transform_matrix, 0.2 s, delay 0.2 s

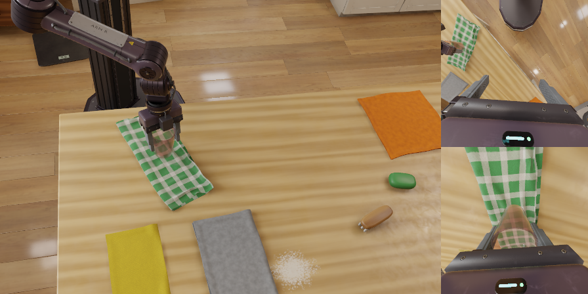R 492 -409 83, 18 -9 -98, 44 90 0, 71. L 511 -34 430, 0 0 -100, 0 100 0, 110. Camera 960 -1003 1101, -26 53 -80, 83 55 10
right matrix: -0.880 0.438 0.185 0.492 0.429 0.899 -0.086 -0.409 -0.204 0.004 -0.979 0.083; gripper: 0.071
left matrix: -1.000 0.001 -0.001 0.511 0.001 1.000 0.003 -0.034 0.001 0.003 -1.000 0.430; gripper: 0.110

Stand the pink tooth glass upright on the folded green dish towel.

right matrix: -0.880 0.437 0.184 0.485 0.429 0.899 -0.085 -0.414 -0.202 0.004 -0.979 0.063; gripper: 0.065
left matrix: -1.000 0.001 0.000 0.512 0.001 1.000 0.001 -0.033 0.000 0.001 -1.000 0.430
